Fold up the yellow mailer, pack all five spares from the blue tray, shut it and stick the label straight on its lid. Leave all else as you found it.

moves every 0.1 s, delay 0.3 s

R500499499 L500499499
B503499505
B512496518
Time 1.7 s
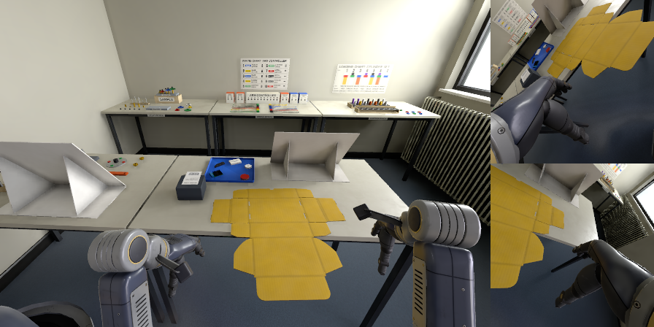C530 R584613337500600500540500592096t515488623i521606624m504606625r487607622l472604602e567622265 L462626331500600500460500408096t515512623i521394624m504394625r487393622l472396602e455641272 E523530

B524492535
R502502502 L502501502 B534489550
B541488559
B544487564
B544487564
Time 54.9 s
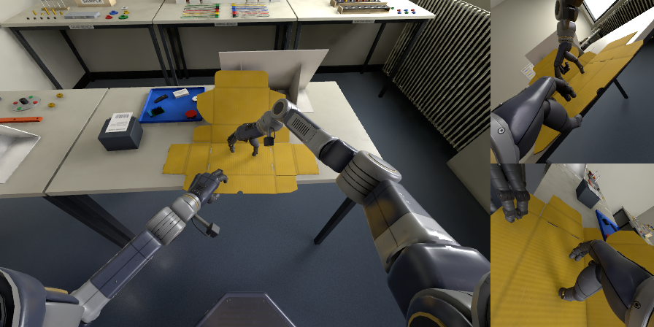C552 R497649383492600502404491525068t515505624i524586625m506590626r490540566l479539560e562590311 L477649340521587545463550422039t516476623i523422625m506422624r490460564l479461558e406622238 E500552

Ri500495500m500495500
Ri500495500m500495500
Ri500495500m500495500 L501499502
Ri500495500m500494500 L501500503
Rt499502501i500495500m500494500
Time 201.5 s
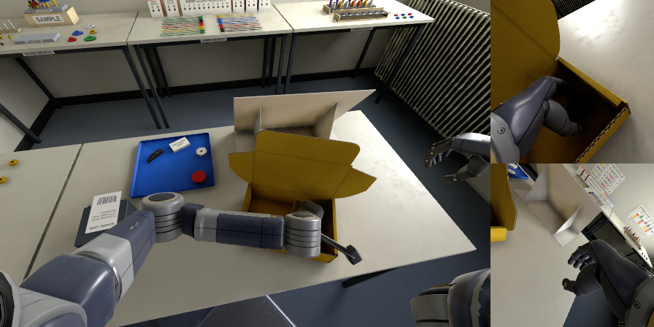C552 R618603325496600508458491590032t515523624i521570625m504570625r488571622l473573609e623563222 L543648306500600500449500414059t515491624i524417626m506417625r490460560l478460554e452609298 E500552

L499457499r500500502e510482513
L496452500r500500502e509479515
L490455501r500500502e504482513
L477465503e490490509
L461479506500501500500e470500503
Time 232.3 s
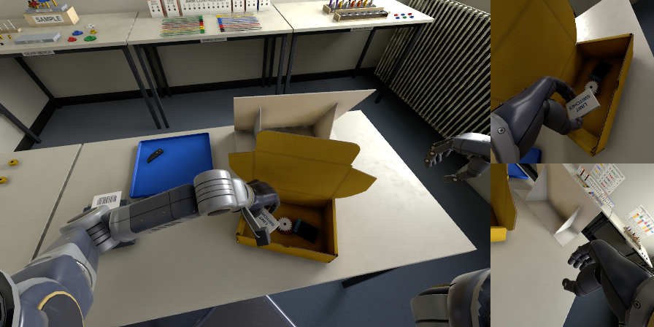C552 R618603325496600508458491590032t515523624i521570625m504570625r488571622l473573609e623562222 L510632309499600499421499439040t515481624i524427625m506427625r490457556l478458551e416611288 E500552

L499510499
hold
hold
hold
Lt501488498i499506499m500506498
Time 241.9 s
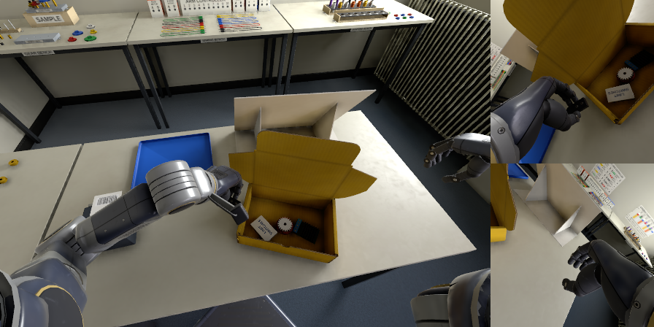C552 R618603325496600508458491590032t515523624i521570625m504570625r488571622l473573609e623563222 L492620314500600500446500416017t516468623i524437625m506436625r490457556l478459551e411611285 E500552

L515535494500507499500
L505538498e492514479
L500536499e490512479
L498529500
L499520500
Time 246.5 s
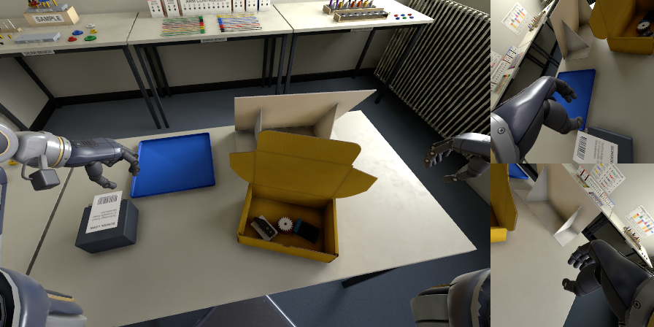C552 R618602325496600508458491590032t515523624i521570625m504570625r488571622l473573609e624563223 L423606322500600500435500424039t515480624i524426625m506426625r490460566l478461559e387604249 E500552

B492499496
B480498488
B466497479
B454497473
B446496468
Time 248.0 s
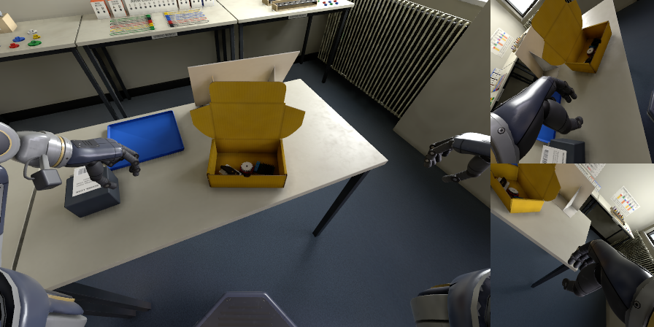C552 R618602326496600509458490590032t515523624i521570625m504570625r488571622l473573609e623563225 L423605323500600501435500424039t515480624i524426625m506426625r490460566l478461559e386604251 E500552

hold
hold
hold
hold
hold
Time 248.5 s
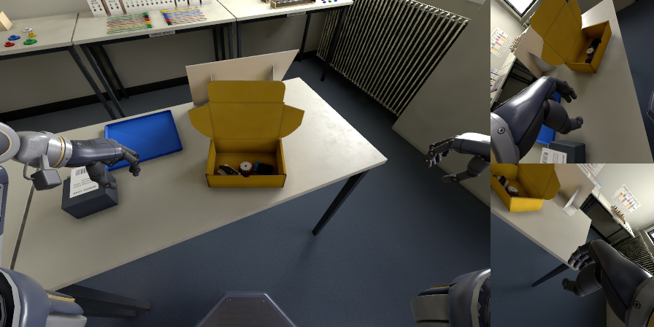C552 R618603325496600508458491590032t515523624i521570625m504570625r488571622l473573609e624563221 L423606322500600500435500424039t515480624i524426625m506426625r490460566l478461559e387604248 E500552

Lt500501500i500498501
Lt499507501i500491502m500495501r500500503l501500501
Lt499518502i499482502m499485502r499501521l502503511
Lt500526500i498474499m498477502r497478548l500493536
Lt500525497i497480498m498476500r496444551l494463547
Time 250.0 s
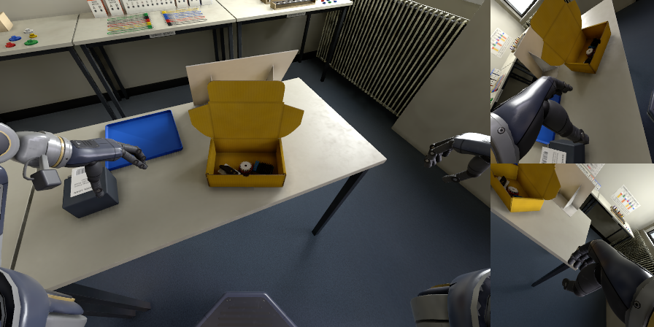C552 R618602325496600508458491590032t515523624i521570625m504570625r488571622l473573609e624563223 L423606322500600500435500424096t515512623i521398626m504394625r487394622l473398604e387604249 E500552

Rt500475497i502522497m502527499r504481454l505471460
Rr502493469l504485462
Rm501507499r500499483
Rl501501490
Rr500500496l501501496
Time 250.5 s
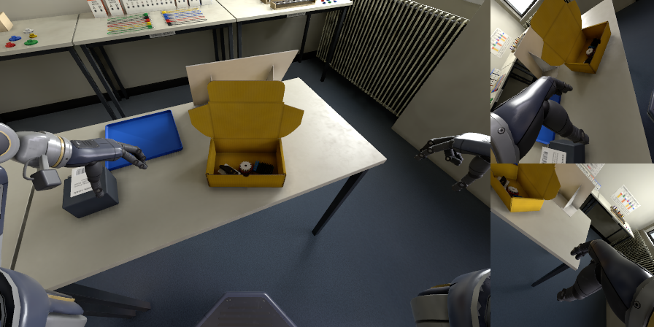C552 R618602325496600508458491590083t515498625i523597626m505595627r490543592l477546594e624563222 L423606322500600500435500424096t515512623i521398626m504394625r487393622l472396602e387604249 E500552

Rt500503501i500498501m500499500l500501497 Lt500498501i500498499m500501500r500501500l500501500
R484493504500501500500t500514502i500488501m500491500 L509503508504505501500t500485502i500506500m500509500r500509500l500507504
R460485512499503499500t500517502i500489501m500488500l500500499e503481510 L523508522510512504500t500483502i500509500m500512500r500512500l500508504
R445480518498503499500i500489500m500488500e504469518 L532511532514517506500m500512500r500511500
R441478519498503500500t500509500i500490500m500488500e503465525 L533512534515519506500t500491499i500508499m500512500r500511500l501507503
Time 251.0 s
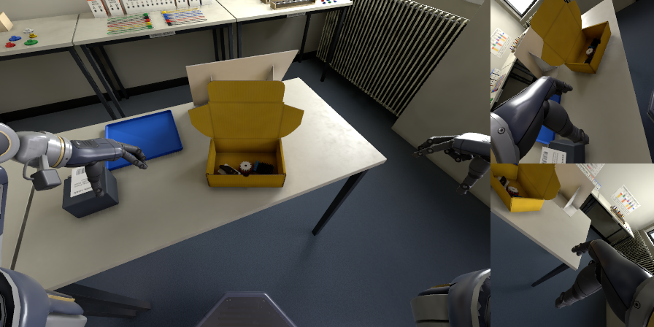C552 R618602325496600508458491590096t515488623i524606624m506606625r490540567l479539561e624563222 L423606322500600500435500424096t515512623i521399626m504394625r487393622l472396602e387604249 E500552

R441478519498504500500t500509499i500489500m500488500e501465530 L533512534516519505500t500491499i500510499m500512500r500512500l501508503
R442478518499504499500t500510500i500489500m500488500 L534512533516518505500t500488500i500511500m500512500r500512500l500515503
R442478517499504500500t500511500i500489500m500488500e498482544 L534512533516518505500t500487500i500512500m500512500r500512500l500515501
R442478518499504500500t500503500i500499500m500498500r500500499e499501553 L534512533516519506500t500489500i500512500m500512500r500512500l500512500
R443479519498504500500t501515497i499493499m500493498r500500498l500500498e495510563 L534513534516519506500t500501500i500501500m500501500r500506500l500504499
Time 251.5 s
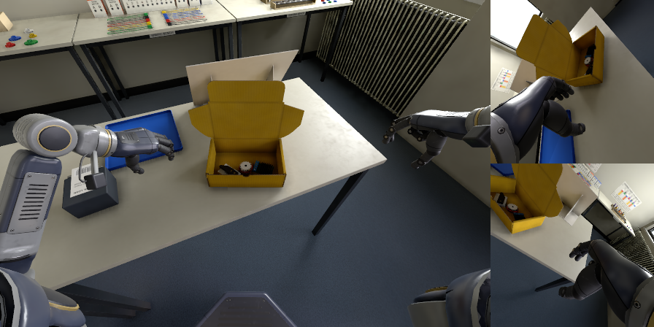C552 R591592334498600505463495593064t515507625i524586626m506588625r490540567l479539560e625547233 L439611339494597524415508448064t515492624i521413625m504413625r488411622l473407608e391607259 E500552

R443479519498504500500t500503500i500496500m500496500r500501500l501500500e487511569 L533513535516518505500t501491498i500506499m500503499r500506500l500505500
R443480520499504500500t500501500i500498500m500498500l501500500e478513572 L530513532515517505500t500499500i500504500m500504500
R443480521500505500500t501511498i500492499m500493499r500500499l500500499e469517573 L527513527514516504500t500497500i500505500m500505500
R444483523500506500500t500498500i500499500m500499500r499500500l499500500e462507566 L520513521511512503500t500502500i501500500m500501500
R446487527501507500500e457489554 L513514513507508502500t501487497i500506499m500502499r500501500
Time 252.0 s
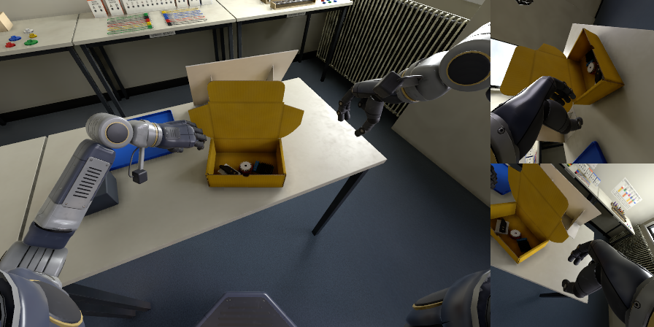C552 R562582344499600502469498595041t515521624i523577625m506577625r490540565l479539559e622545264 L456618357497587550403509479042t515481624i521424625m504424625r488425622l473423609e397608272 E500552

R448490531502508500500r500500501l500500501e455481544 L507515506504504501500t500501500i501500500m500500501
R450491533503508500500e451483539 L502515501t501492499i500505500m500503500
R451492534503508500500t500499500i500501500e448488535 L500515499t500505502i500498501m500499501
R451492535503508500500e444488530 L499515499t500503501m500501500
R453495534503508501500 L500515499
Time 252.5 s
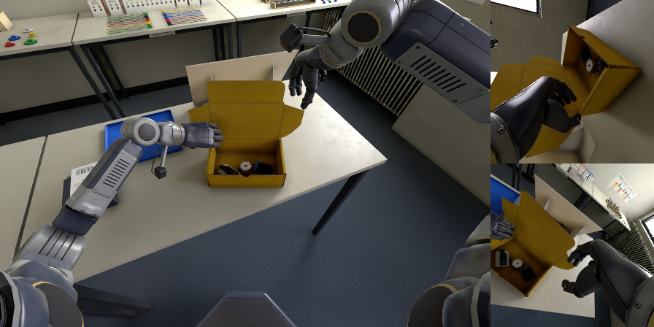C552 R529573360500600502482498598039t515520624i524573625m506574625r490540566l478539559e601544296 L468626370505576565400504503026t515471623i521432625m504429625r488429622l472427609e403609277 E500552

R458498530504507501500 L500516499
R471507521503505500500 L500518498
R486519510502503500500 L501520498
R497527503e499512503 L502522498
R502529500e504512502 L502523499
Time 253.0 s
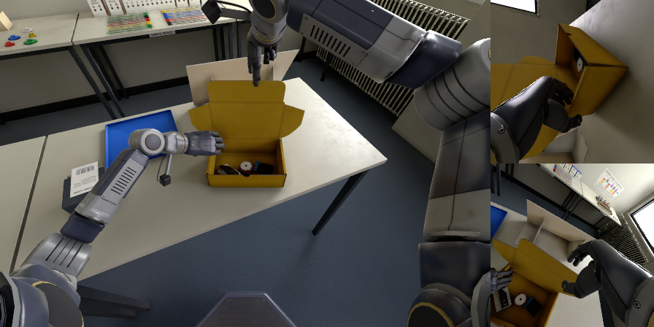C552 R503570379500600506497494600040t515519624i524574626m506574625r490540566l478539559e572539311 L468635370505576565400504503031t515476624i521430626m504430625r488429622l472427609e405613274 E500552

R502522499 L501517499
L500507499
R500501499
hold
hold
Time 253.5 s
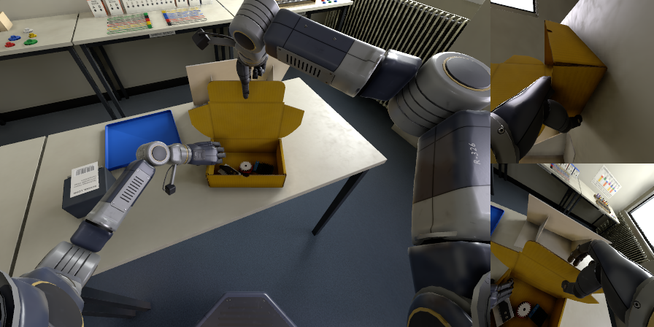C552 R499582382500600508500492600040t515519624i524574626m506574625r490540566l478539559e568545314 L468646370505576565400504503031t515476624i521430626m504430625r488429622l472427609e408617271 E500552

hold
Rt500505500i500495500m500495500 Lt500495500i500506500m500505500r500505500l500505500
hold
Ri500495500 Li500506500m500505500r500505500l500505500
Rt500503500i500494500m500495500 Lt500496500i500506500m500506500r500506500l500505500
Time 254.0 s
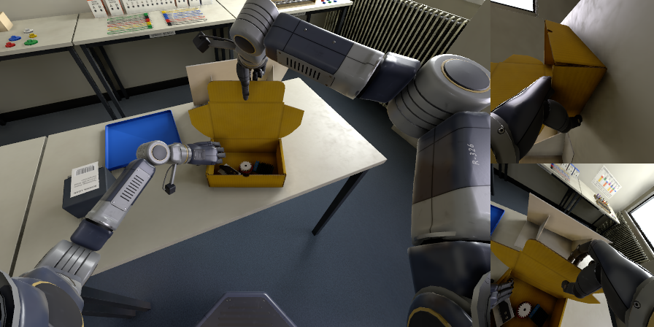C552 R499583382500600508500492600040t515519624i524574626m506574625r490540566l478539559e569545314 L468646370505577564400504503031t515476624i521430626m504430625r488429622l472427609e408616272 E500552

Rt500503500i500495500 Lt500496500i500506500m500505500r500505500l500505500
Rt500503500i500494500m500495500 Li500506500m500506500r500506500l500505500
Rt500503500i500494500m500495500 Lt500496500i500502499m500506499r500506500l500505500
Rt500504500i500494500m500495500 Lt500496500m500501499r500506500l500505500
Ri500494500m500495500 Lt500496500m500500499r500500499l500505500
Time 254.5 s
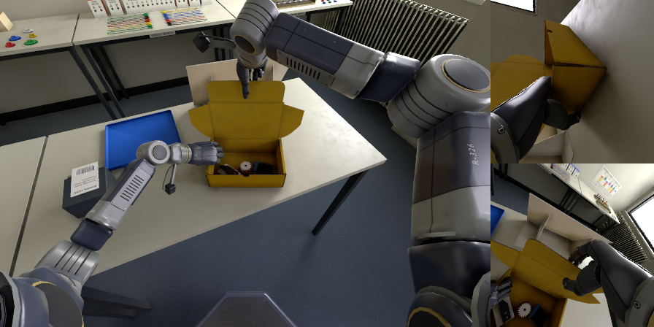C552 R499583382500600508500492600026t515525624i524566626m506567625r490540566l478539559e569545314 L468646370505577564400504503016t515470624i521439626m504438626r488438622l472435609e408616272 E500552

Rt500504500i500494500m500495500 Lt500496500r500499499l500505500
Rt500504500i500494500m500495500 Lt500496500i500499500
Rt500504500i500494499m500495500 Lt500496500l501500500
Rt500504500i500494499m500495500 Lt500493497i500503499m500502499r500501500l501501499
Rt500504500m500495500 Lt502479491i499511496m500505498r500503499l501502499
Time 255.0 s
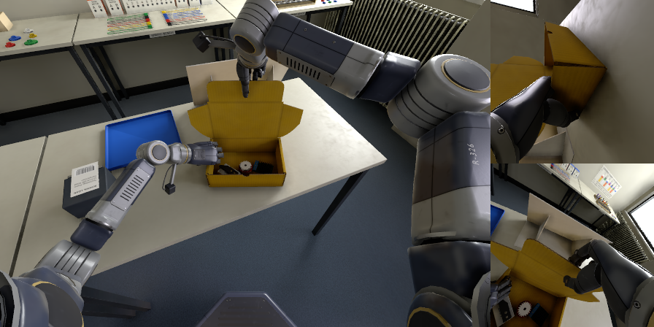C552 R499583382500600508500492600012t515530624i524557626m506559625r490540566l478539559e569545314 L468646370505577564400505503009t515464624i521440625m504440625r487440622l472442610e408616272 E500552

Rt499504500m500496500 Lt504468483i499517493m501509496r501504498
Rt499504500i499500500m500497500 Lt504466482i499518493m501509496r501505498
Rt500508498i498496499m500497498 Li499517493l501503499
Rt502521491i497489495m499491494r500500497l501500498 Lt504468483r500504499
Rt504532483i495483491m498485490
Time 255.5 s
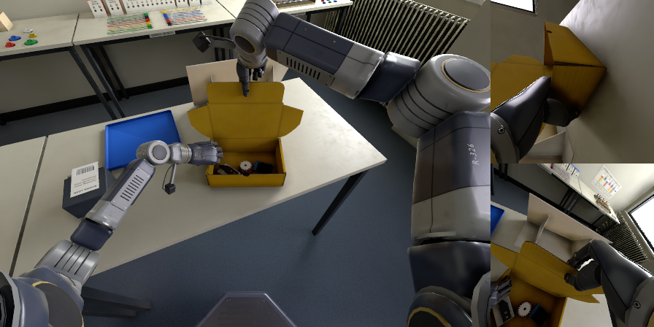C552 R499583382500600508500492600001t515535625i524551625m506552626r490540566l478539559e569545314 L468646370505577564400504503004t516461623i521442624m504442624r488441621l472441609e408616272 E500552

Rt505533482i495482491m498484490r500500497l501500497
Rt505534482i494482491m498484490r500500497l501500497
Rr500500497
Rt504533483r500500497l500500498
Rr500500497l500500498
hold
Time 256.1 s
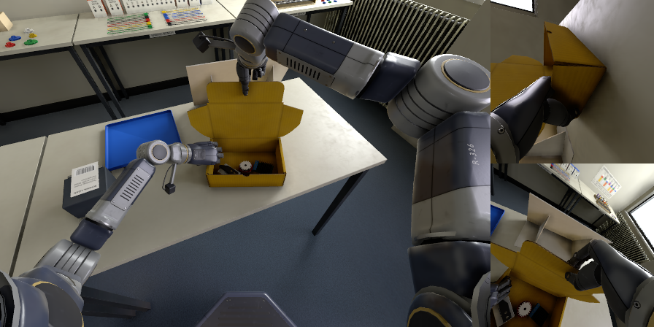C552 R499583382500600508500492600000t516538623i524550625m507550624r490540563l479539556e569545314 L468646370505577564400504503004t515461623i520442625m505442624r487441621l472442609e408616272 E500552

Rr500501497l500501498
hold
R501499499
Rm498484491r499501499l500501499
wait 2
R501499496508500500500r500501499l500501499
R501499493515500500500
R502500491518501500500
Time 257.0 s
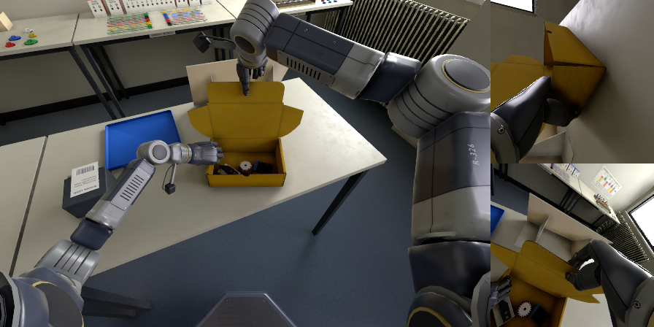C552 R499583382500600508500492600000t515538623i523550625m506550625r490541557l478541552e569545314 L468646370505577564400504503004t515461623i520442625m505442624r487441621l472442609e408616272 E500552

R501501492518501500500e512499496
R501501492518500500500
R501502492518500500500
R501503492518500500500 Lr501505498l500503499
R501503491518500500500t505532483i495481490m498483489r500501500
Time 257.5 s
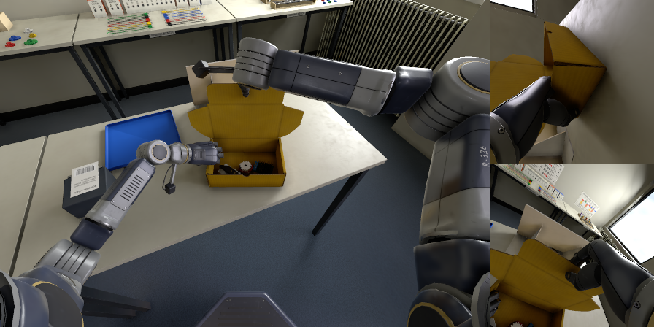C552 R499583380500594533500467594000t515539623i523550625m507551625r490542556l478542551e575545312 L468646370505577564400504503004t515461623i520442625m505442624r487441621l472441609e408616272 E500552

R501504491518500500500e500507501
R501505492518500499500e498508502
R501506492519500499500e496512503
R501507492519500500500e492514504
R501508492519501500500
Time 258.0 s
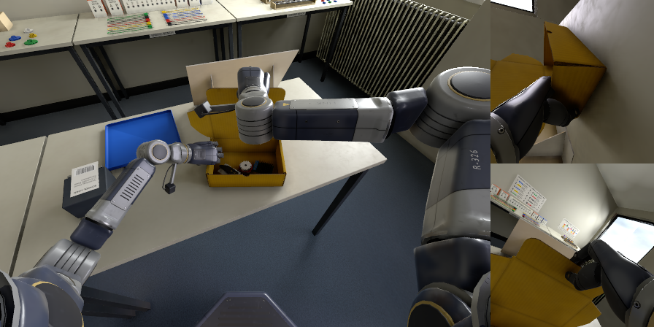C552 R500583376500576565500435576000t515539623i524551625m506551625r490543556l478542551e577548312 L468646370505577564400504503004t515461623i520442625m505442624r488441621l472442609e408616273 E500552

R501509493519501500500
R501510493519500499500
R501511494519500499500e486516504 Le502504496
R501512495519501499500e484517504
R500512496518501499500t504531484i494480490e488526502 Le500502497
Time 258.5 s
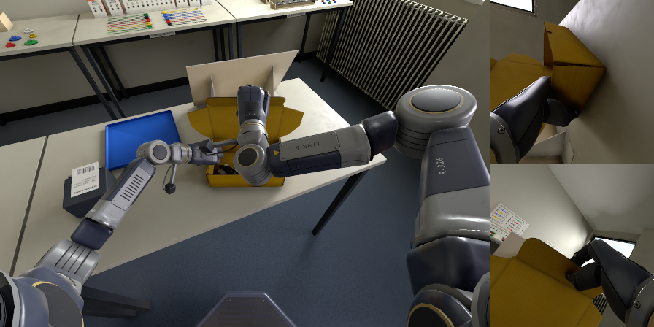C552 R500586372499549587501413549000t515539623i524551625m506551625r490543556l478542551e573556314 L468646370505577564400504503004t515461623i520442625m505442624r488442621l472442609e408616273 E500552

R500513496518501499500e492533499
R501513496517500500500e493533497
R501509498511500500500
Ll502503499
R501503501500501499500
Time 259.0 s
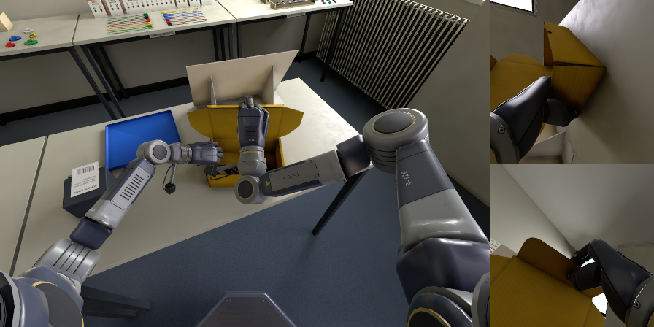C552 R499589369499516599501401516000t515540623i524551626m506551625r490543556l478542551e568568315 L468646371505577564400504503004t515461623i520442625m505442624r488442621l472442609e407616273 E500552

hold
Rt503523490i496484493m499486492
R501506501498501499500t501508497i499494498m500495497 Lt504469484l501502500
R502508499497501499500t500499500i501501500m500501500e505509497
R503510498496500499500t500497500i501502500m500502500e508511496
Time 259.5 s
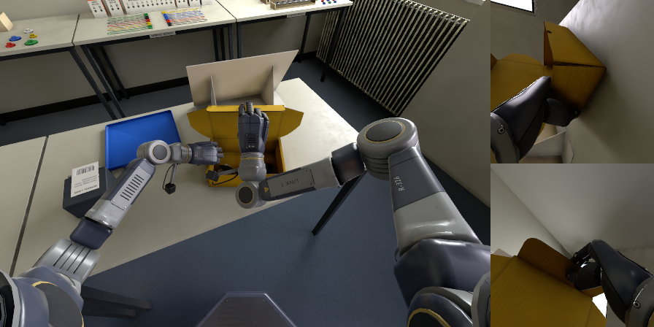C552 R499590369499509600501400509000t515540623i524551626m506552625r490543556l478542551e567573315 L468646371505577564400504503004t515461623i520442625m505442624r488442621l472442609e407616273 E500552

R503511499495500499500t500496500i500502499m499502499e508510496
R503511499495501500500t500495501i499501499m499501499e507513495
R503511499496501500500t500487501i500511499m499510498r500499502l500498504e507512495
R503511499496500499500t500480501i499517498m500520497r500498506l500499503e507510495
R504510499495500499500t500480501i498520497m500520496r500499504l501498506e507509495
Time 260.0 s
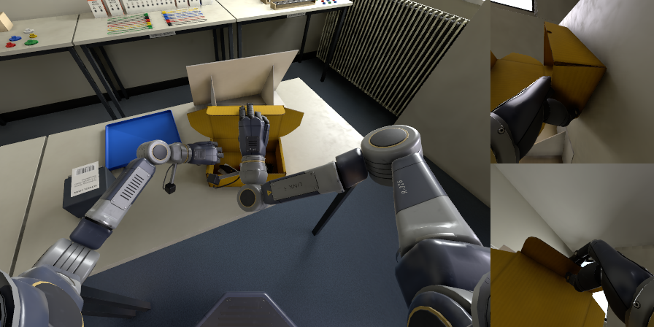C552 R500593367498514599500401514007t515537623i524559627m506559627r490543556l478542551e569576314 L468646371505577564400504503004t515461623i520442625m505442624r488442621l472441609e407616273 E500552

R504509498495501499500t500487500i498518495m500518496r500499503l501500503e506507496
R503509498495501499500i498511496m501511497r500500502l500500503e504504498
R502508498492500500500i499506498m501505499l500500502e505499499
R501507498487500500500i499500500m501500500r500500502e508498498 Ll500503499
R501506499484500499500i500496502m500496502r500500502e509496498
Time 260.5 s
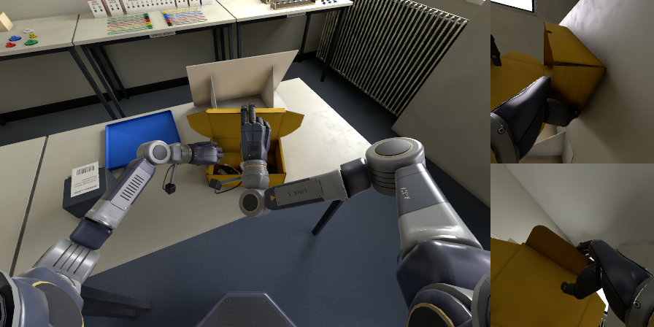C552 R501598365498521598500402521055t515515624i523586623m506586623r490541561l479540556e573581311 L468646370505577564400504503004t515461623i520442625m505442624r488442621l472441609e407616273 E500552

R501507500482500499500i500493502m500493502r500500502l500500501
R500509500481500499500i500490503m499490502r500500502
R499509500482500499500i500488502m499488501
R500510501487500499500i500484502m499484501r500500502
Ri500480501m500480500r500500502l501499501
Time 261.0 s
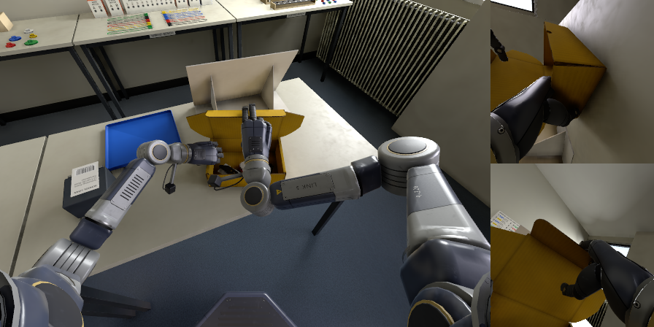C552 R501601365498543590500410543062t515514624i523591623m507591624r490541564l478540558e577580310 L468646371505577564400504503004t515461623i520442625m505442624r488442621l472442609e407616273 E500552

Ri500477501m500477499
Ri500475501m499475499r499500502
Ri500474500m499474498
Ri499473499m499473497r499501502
Ri499472498m499472496
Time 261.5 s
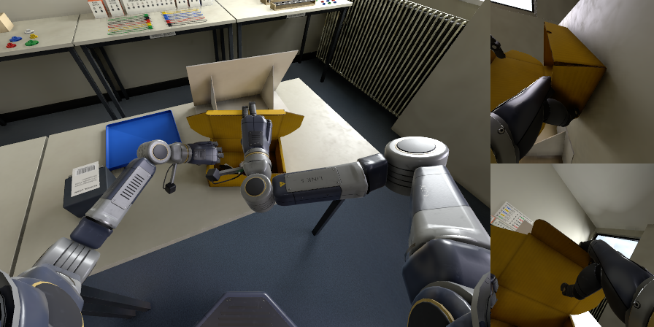C552 R501601365498554584500416554063t515514624i523592625m507592625r490540565l479539560e579579311 L468646371504577564400504503004t515461623i520442625m505442624r488442621l472442609e407616274 E500552

Ri498471497m498471495r500502503
Ri498471497m498471495
R499518504i498471496m498471494
Ri498470495m499471493r500503503
Rm499471493
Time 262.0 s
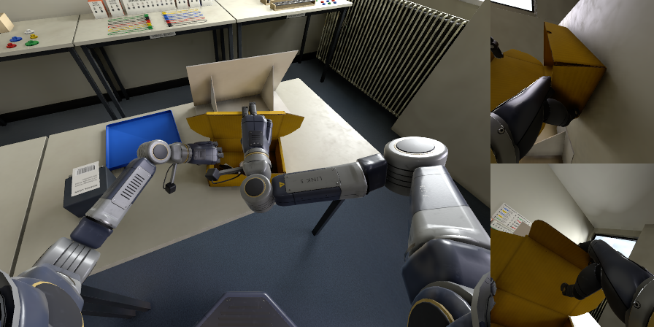C552 R501600364498552585501415552057t515514624i524586626m507586626r490539565l479539560e579579311 L468646371504577564400504503004t515461623i520442625m505442624r488442621l472442609e407616274 E500552

Ri498470494m499471492
Rm498471492r499503504
Ri498472495 Lt504470484r500505498l502503499
Rm498475492
hold
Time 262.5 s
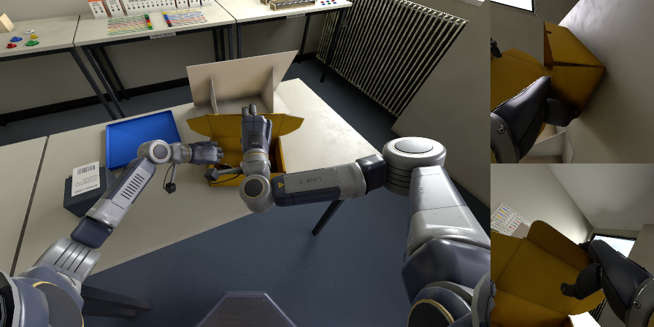C552 R501600364498552585502415552050t515514624i524579625m507579625r491539565l479539560e578579311 L468646372504577564400503502004t515461624i520443624m505442624r488442621l472442609e407616275 E500552

Rr499504505
R500515505t500501500i499492499m499490498r499502503
R500508502494499496500t500507500i499495500m500494499r499502501l500500499e502494501
R500500499496499496500t501514499i499493500m500492499r499501499l500500497e502491502
R500492496498500497500t501518497i499489499m499489497r500500497l501500497 Lt504469484l500501500
R500486494500500498500t501512498i499490499m499490498r500500497l501501497
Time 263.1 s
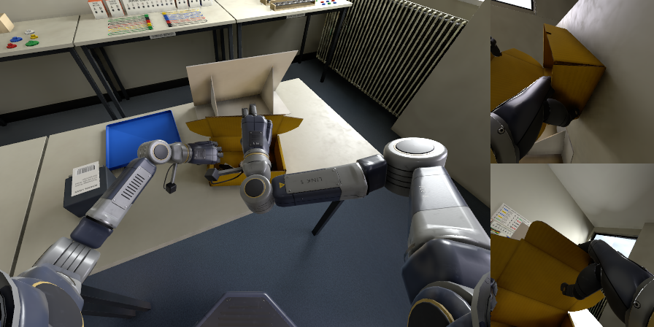C552 R501599364497553585503415553048t515514624i524577625m506578625r491539564l479539560e579579311 L468646372503577564400503501004t515461624i520443624m505442624r487443621l473443609e407616275 E500552

R499482496502500498500t499491501i500501500m499500500r500501504l500500502
R499480501503500498500i500504501m500504501
R497482507504499499500i500505501m500505501r499501506l500500503e499487503
R497483512504499499500
R496484513504500499500r500501501
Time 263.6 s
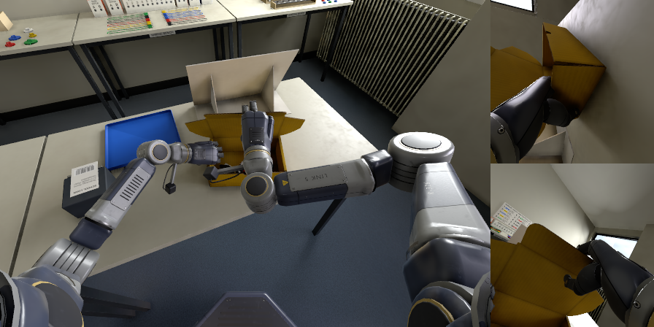C552 R501594361498553585501415553028t516529622i523572625m506573625r491539561l479539556e579576310 L469646370504577564400504503004t516461623i520443624m505442624r487443621l472442609e407616272 E500552

R497487510504500499500i500499500m500499500
R499493504
Ll501503499
hold
hold
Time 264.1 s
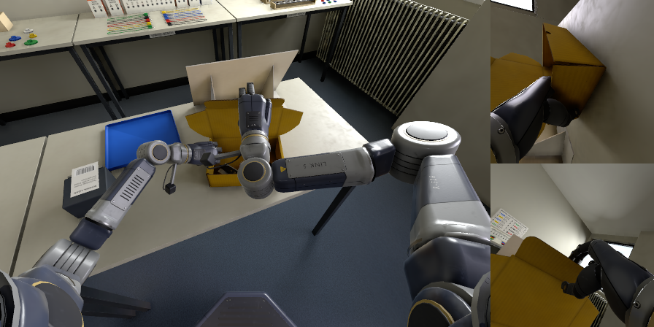C552 R500586366498548588499412548045t515517624i524577626m506577626r490540566l479539559e578571311 L468646370505577564400504503004t516461623i520443624m505442624r487443621l472442609e407616273 E500552

hold
hold
R499501500
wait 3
Rt500505501i500494500m500495500
hold
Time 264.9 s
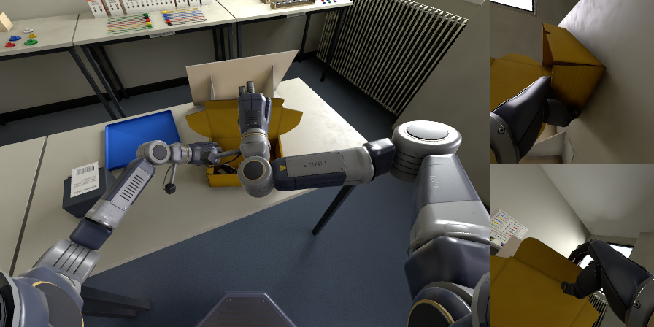C552 R500585367498547588499412547044t515517624i524576626m506576626r490540566l479539559e578571311 L468646370505577564400504503004t516461623i520443624m505442624r487443621l472443609e407616273 E500552

Rt500505500i500494500m500494500
Rt500506500i500494500m500494500
Rt500506500i500494500m500494500
Rt500505500i500494500m500494500
Rt500506500i500494500m500494500
Rt500506500i500494500m500494500 Lt503470485i500517492m499508496l500502500
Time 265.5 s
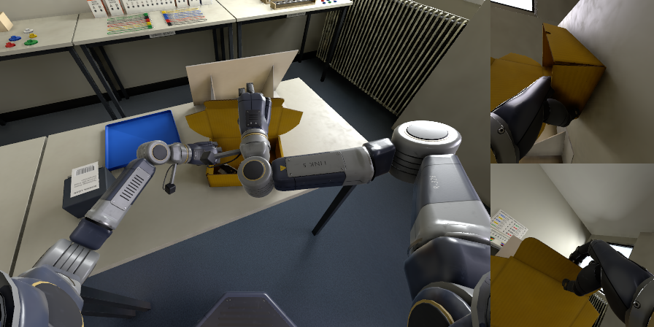C552 R500585367498547588499412547031t515523625i524569626m506570626r490540566l479539559e578571311 L468646370505577564400504503004t516461623i520443624m505442624r487443621l472443609e407616273 E500552

Ri500494500m500494500
Rt500506500i500493500m500494500
Rt500506499i500493499m500494499 Lm501506497
Rt500506499i500493499m500494499
Rt500505500m500494500
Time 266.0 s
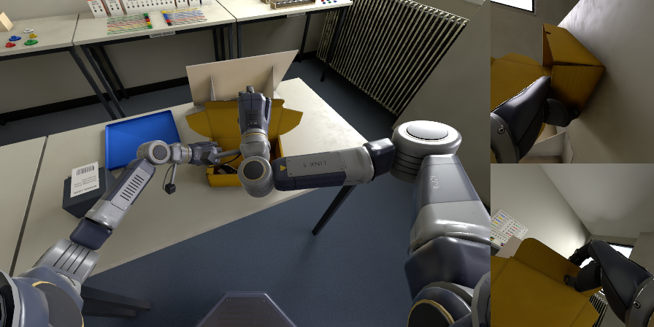C552 R500585367498547588499412547012t515532625i524559626m506560626r490540566l479539559e578571311 L468646370505577564400504503003t515461623i519443624m503443624r487443621l472443609e407616273 E500552

Rt500504500i500499500
Rt501511496i498494497m500496497r500500499l500500499
Rt503524488i497488494m499490492r500500497l500500497
Rt505535480i495482491m498484489
Rt505533482r500500497
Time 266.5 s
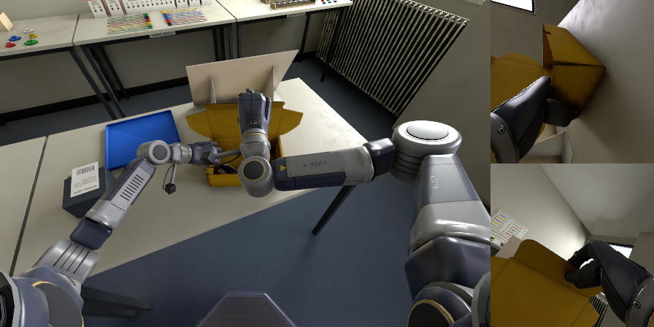C552 R500585367498547588499412547001t515537625i524553626m506553626r490540566l479539559e578571312 L468646370504577564400504503004t515461623i519443624m503442624r487443621l472443609e407616273 E500552

Ri494482492m498484491r500500497l501501498
Rt504532483r500500497l501501498
Rr500500497l501501498
R500499499r500500497l500500498
hold
